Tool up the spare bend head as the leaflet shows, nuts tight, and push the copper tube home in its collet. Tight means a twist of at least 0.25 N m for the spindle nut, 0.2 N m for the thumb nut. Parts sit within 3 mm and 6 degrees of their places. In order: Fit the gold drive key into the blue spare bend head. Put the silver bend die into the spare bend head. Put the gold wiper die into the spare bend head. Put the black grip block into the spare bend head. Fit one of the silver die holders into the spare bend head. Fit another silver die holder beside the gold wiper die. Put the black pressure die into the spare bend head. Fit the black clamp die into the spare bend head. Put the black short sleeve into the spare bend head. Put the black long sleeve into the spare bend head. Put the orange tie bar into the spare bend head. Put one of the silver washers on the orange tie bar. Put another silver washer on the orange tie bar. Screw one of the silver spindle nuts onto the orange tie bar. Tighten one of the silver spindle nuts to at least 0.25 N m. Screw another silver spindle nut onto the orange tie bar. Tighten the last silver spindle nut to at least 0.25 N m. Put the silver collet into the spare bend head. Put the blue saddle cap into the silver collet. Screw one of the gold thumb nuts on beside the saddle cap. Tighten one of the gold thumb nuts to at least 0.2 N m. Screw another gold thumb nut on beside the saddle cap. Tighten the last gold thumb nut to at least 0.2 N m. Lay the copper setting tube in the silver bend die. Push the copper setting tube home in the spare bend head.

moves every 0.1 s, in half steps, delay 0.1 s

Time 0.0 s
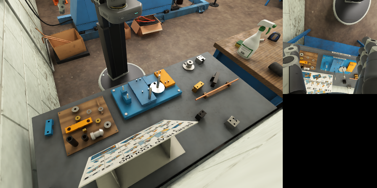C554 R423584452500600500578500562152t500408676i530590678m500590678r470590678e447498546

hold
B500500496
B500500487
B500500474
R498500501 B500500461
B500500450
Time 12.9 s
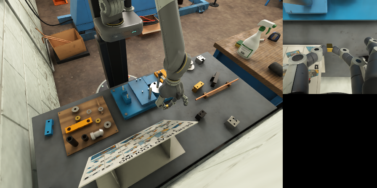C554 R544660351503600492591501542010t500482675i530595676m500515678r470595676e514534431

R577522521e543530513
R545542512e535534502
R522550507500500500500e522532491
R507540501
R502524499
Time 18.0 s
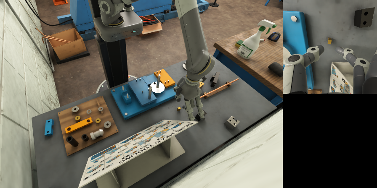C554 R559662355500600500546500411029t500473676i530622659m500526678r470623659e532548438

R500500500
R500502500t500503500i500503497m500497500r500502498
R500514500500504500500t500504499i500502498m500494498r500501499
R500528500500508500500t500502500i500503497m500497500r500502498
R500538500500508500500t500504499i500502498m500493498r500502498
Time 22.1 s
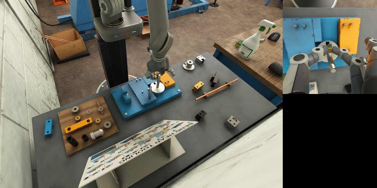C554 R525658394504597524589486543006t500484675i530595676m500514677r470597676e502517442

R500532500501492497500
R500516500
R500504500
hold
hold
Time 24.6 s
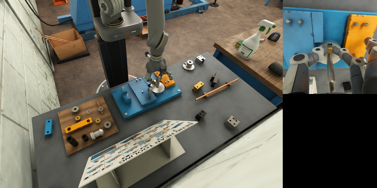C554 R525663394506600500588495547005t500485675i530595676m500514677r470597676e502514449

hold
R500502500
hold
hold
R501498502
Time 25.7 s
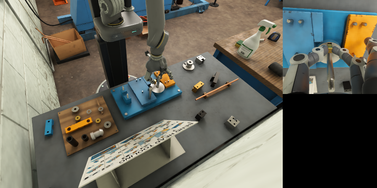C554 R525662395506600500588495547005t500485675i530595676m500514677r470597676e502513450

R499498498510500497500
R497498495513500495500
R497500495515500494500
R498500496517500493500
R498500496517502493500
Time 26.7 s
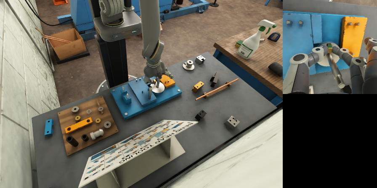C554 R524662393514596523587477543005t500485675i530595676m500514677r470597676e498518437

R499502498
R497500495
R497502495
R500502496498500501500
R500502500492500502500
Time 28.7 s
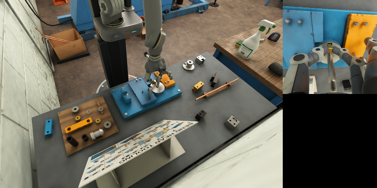C554 R525663394509600500588492547006t500485675i530595676m500514677r470597676e499513448

hold
hold
hold
R502500499
R502500499506500499500
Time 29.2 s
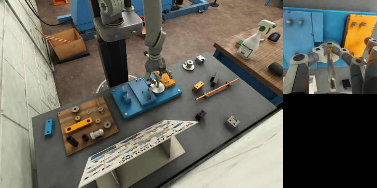C554 R525662395509600500588492547006t500485675i530595676m500514677r470597676e499513448

R499500498513500500500
R498500496516500501500
R500498496515500499500
R501498497517500498500
R499500498517500498500
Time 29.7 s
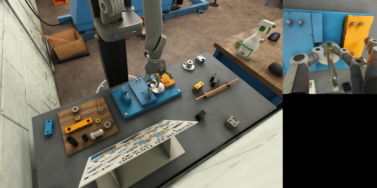C554 R525662394510599514588485545006t500485675i530595676m500514677r470597676e499516442

R500500496515500499500
R501500497515500499500
R501500497518498500500
R501502497515498499500
R499504498509500500500
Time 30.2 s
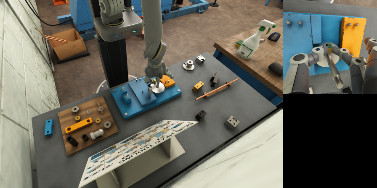C554 R525662394511596527587478543006t500485675i530595676m500514677r470597676e499520435

R500506500
R499504498
R497502495
R496502493
R499502494
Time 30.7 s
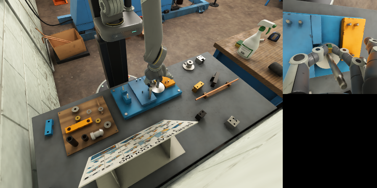C554 R525663393511595530587477543006t500485675i530595676m500514677r470597676e500522433

R499502498494500501500
R500504504488500502500
R502504508480500504500
R503504510475500504500
R501504511475500504500
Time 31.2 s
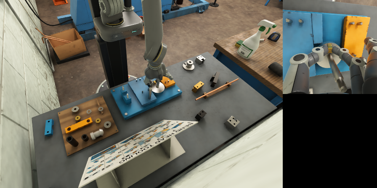C554 R525664394509598516588485545006t500484675i530595676m500514677r470597676e500518440

R501504511478500505500
R501504506487500505500
hold
R501502502500500500500
hold
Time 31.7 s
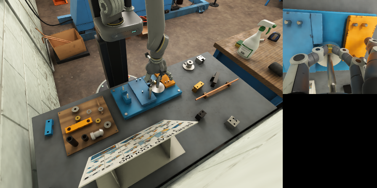C554 R525665395506600506588492546006t500485675i530595676m500514677r470597676e502515445

hold
Rt500508497m500487494
Rt500501500m500499500
Rt500498500m500501500
R501500502t500497500m500502500
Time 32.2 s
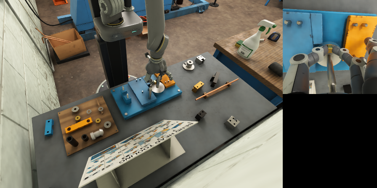C554 R525665395506600505588492546008t500484675i530595676m500516678r470597676e502515445

R501488502t500495500m500502499
R500474500t500491500i500509496m500507499r500508496
R499468498t500492500i500517491m500508500r500516491e492486520
R497472499i500517490m500506501r500520487
R500484500t500497501i500514491r500516489
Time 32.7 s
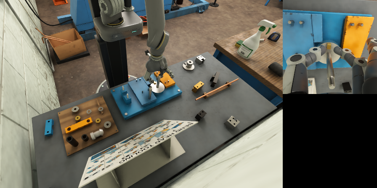C554 R525659395506600506588492546024t500476675i530607671m500523677r470609670e499513449

R500496500i500511491r500509492
Ri500510491r500508493
Ri500508493r500506495
R504500503t500496500m500504500
R518498513500504500500t500488500i500503498m500512500
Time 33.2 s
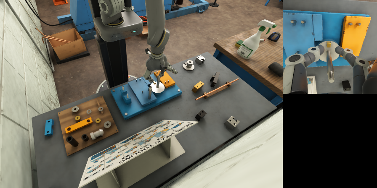C554 R525658395506600506588492546027t500473676i530623658m500524678r470624658e499512450

R537494528500508500500t500484500m500516500
R555494544499512503500m500512500
R567494553499518503500
R576494559499522503500r500500499
R582494561500526504500e539506552
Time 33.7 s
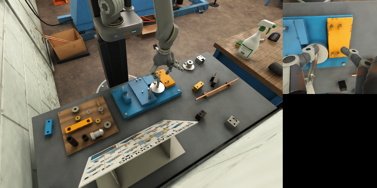C554 R539657406505600505594494535058t500458676i530625657m500540678r470624657e505512459

R583494563500528504500r500501499e542510557
R583496567499528503500r500503497
R582494565499530503500r500503497
R581494563499530503500r500505496
R583496563497530504500
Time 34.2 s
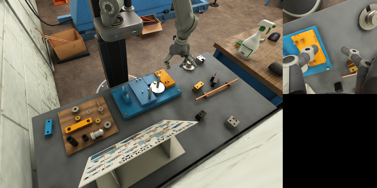C554 R562655423502600503600498507060t500457676i530625657m500540678r470620661e516515474

R581494563497528504500e537522557
R578492563498524501500r500503497e533522555
R574494558498522501500
R566496549498518501500
R555500541500512500500r500503497
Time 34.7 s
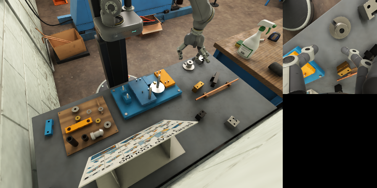C554 R584653440499600500598501482060t500457676i530625657m500540678r470622659e525522488

R535512527500506500500
R515522512
R505516504501502497500
hold
R499500498
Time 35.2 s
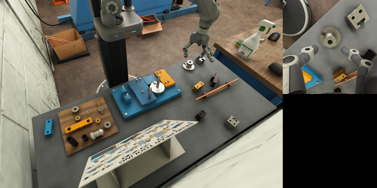C554 R591657445500600500597501477060t500457676i530625657m500540678r470622659e528525489

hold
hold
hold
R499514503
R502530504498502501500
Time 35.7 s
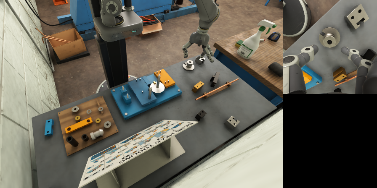C554 R591658446500600500597500477060t500457676i530625657m500540678r470622659e529526489

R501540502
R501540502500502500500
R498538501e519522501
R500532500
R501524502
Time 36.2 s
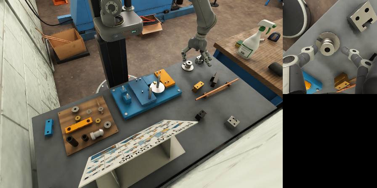C554 R591668446499600500597501476060t500457676i530625657m500540678r470622659e534532489

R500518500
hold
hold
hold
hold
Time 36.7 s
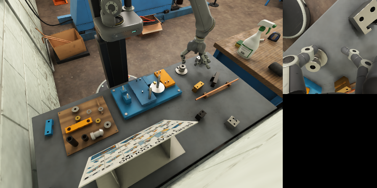C554 R591671446499600500597501476060t500457676i530625657m500540678r470622659e535533489

R496476497500498500500
R488452490500494500500
R467442477500492500500
R448446462500490500500
R446454458500490500500
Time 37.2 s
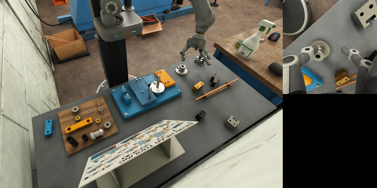C554 R585659441500600499598500482060t500457676i530625657m500540678r470622659e527524486

R451464463501492502500e467470484
R465488473501494502500e485488490
R480510483501496502500
R492514493
hold
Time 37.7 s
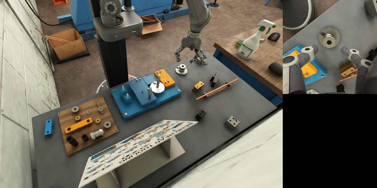C554 R576657435500600500599501487060t500457676i530625657m500540678r470622659e523520483

hold
hold
R500514500500504500500
R498530501498510501500
R498538501497510499500
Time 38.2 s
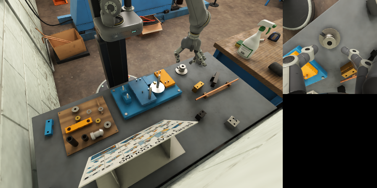C554 R576660435499600500599501483060t500457676i530625657m500540678r470622659e525522483

R501540502499508498500
R500536500
R500530500
R500522500
R500516500500500500500
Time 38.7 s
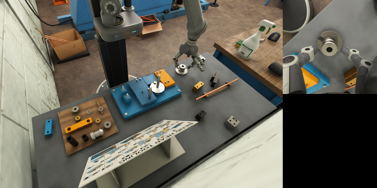C554 R576669435499600499598500480060t500457676i530625657m500540678r470622659e529527481

R500508500
hold
hold
Rt500505500m500495500r500503497
Rt500512500m500488500
R498500501t500512500m500488500
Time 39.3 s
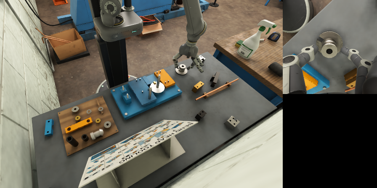C554 R576670435499600499598500479046t500463676i530625657m500533678r470622660e530527481

Rt500512500m500489500r500503497
R500500500t500507498i500499501m500490497r500502498
Rt500515495i500496504m500476491r500499501
Rt500524490i500492507m500462483r500496503
R500498500t500526490i500491507m500462483r500493505
R500482500t500527490i500492507m500460482r500492506
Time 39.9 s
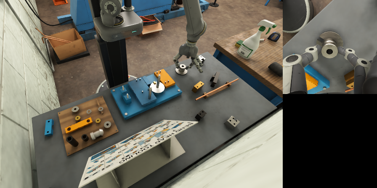C554 R576671435499600499598501480037t500468676i530619662m500529678r470618663e530527481

R500464500500502500500i500492506r500492506
R496442497500506500500i500492505r500492505
R491422491500506500500i500492505r500493504e464466517
R478412475500508500500i500494504r500495503
R462414461500512500500i500493504r500494503
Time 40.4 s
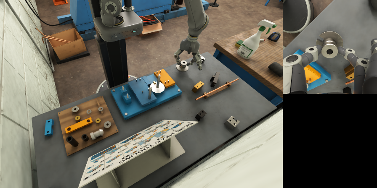C554 R575657434500600499597500476037t500468676i530606671m500529678r470606671e522519484

R444428446500514500500i500495503r500494503
R436444434500514500500
R434452431501514502500i500498501r500495502
R432454432501512502500
R432454432500512500500r500496502e470482482
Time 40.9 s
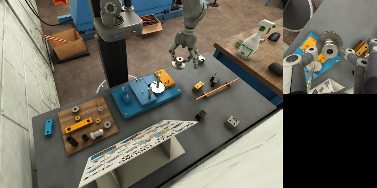C554 R559641417500600500593500463037t500468676i530601674m500529678r470598675e509510477

R431454430500514500500
R430454433499514503500i500499500r500498501
R430454433499512503500
R436456434500510500500i500498501
R441460440500508500500i500497501
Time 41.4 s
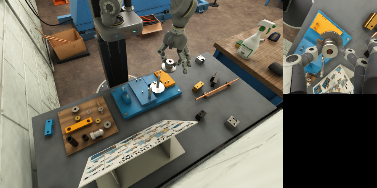C554 R539629398500600500588500452037t500468676i530599675m500529678r470595676e501507471

R451474451498508501500
R462490463498506501500
R478506480500504500500i500498501
R492516493
R499512498e518510500
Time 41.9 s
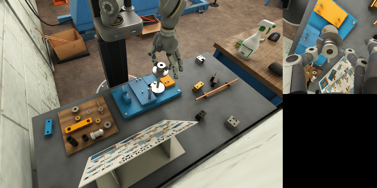C554 R529628388500600500585500447037t500468676i530595676m500529678r470595676e500507467

Re511506503
hold
hold
hold
hold
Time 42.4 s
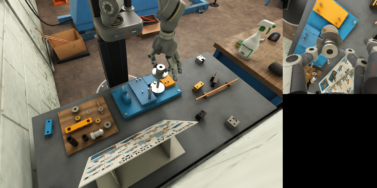C554 R529629388500600500585500447037t500468676i530594677m500529678r470594676e502508467

R499496503498500501500
R499500503496498502500
R499502503496498502500
R499502503496498502500
R498502501
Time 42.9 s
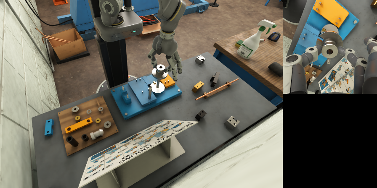C554 R529630388499600498586500448037t500468676i530594677m500529678r470595676e502508468

R498504501
R500506500
R500506500
R498506501
R497506499
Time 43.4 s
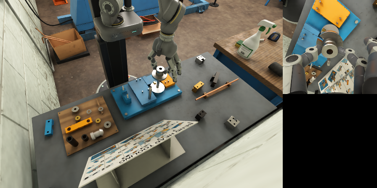C554 R529633388498600497586500449037t500468676i530594677m500529678r470594676e503509468

R499504498
R500504500
R499506503
R499506503
R500504500
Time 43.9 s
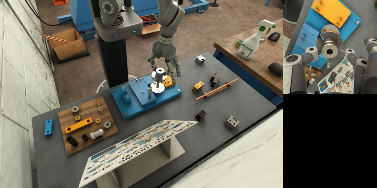C554 R529636388498600497586500449037t500468676i530594677m500529678r470594676e505510467

hold
hold
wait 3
R498494501
R496494502
hold
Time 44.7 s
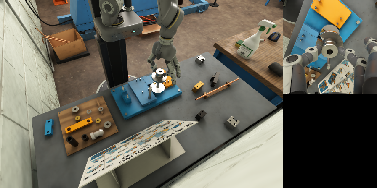C554 R529637388499600497586500449037t500469676i530594677m500529678r470594676e505510466

hold
R498504501
R498516501
R498528501
R498534501500498500500
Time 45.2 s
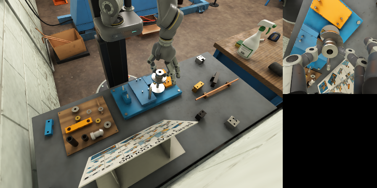C554 R529641388499600497586500449037t500469676i530594677m500529678r470594676e507511465

R498536501
R498538501
R498538501
R498534501
R501530502
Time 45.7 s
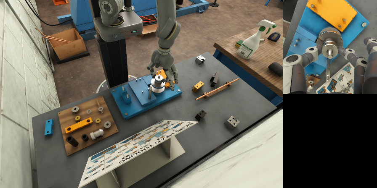C554 R529651388499600497586500449036t500469676i530594677m500529678r470594676e512516460

R500524500
R498516501
R499510503
R498504501
hold
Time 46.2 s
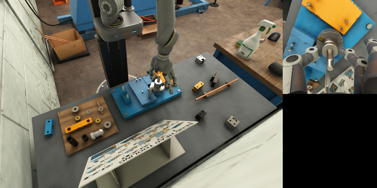C554 R529658388499600497586500450036t500469676i530594677m500529678r470594676e514518457

hold
R500500500t500514496m500478493
Rt500499500m500499500
Rt500498500m500501500
R501496502t500498500m500502500
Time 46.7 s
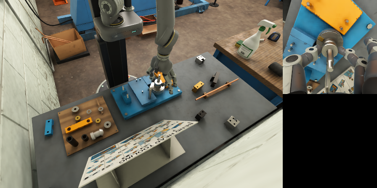C554 R529658388499600497586500450040t500467676i530594677m500530678r470594676e514518457

R502484504502502499500t500497500m500503500e497494511
R509472509503506496500t500495500i500509496m500506500r500509496e490488515
R529478525504510491500t500495500i500517491m500505500r500517491e489486517
R550490544507516487500t500497500i500522486r500520488
R573498552513524482500i500519487r500519487
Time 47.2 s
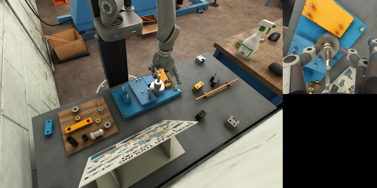C554 R536653394505600500582496443051t500462676i530610669m500536678r470609669e512515461

R591500547517530477500i500513490r500513490
R599502525519530476500i500508494r500508493
R605504506519530476500i500503497r500503497e527528474
R609504488520528478500i500504497r500505496
R609504479519524481500r500505496
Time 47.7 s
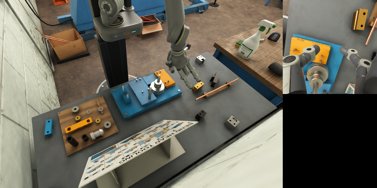C554 R564654400527596513561493421052t500461676i530624658m500537678r470620661e517521457

R604502474517522482500r500505496
R600502475516520483500
R587502477515518485500r500501499
R570504479511514487500
R545514483508510489500
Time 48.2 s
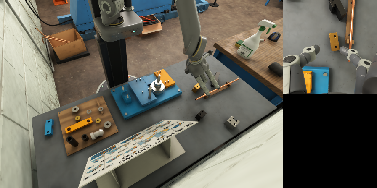C554 R591655393542588521545500411052t500461676i530624658m500537678r470625657e525532448

R522524491505508493500e514526484
R507518496
R502506499501502497500
hold
hold
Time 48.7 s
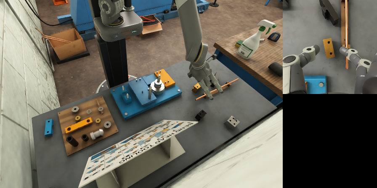C554 R593658393545587522543501410052t500461676i530624658m500537678r470625657e527536446

hold
hold
R500514500500498500500t500502500m500497500
R503530501t500506499i500499501m500491498r500497503
R503540501t500502500i500501499m500496499r500499500
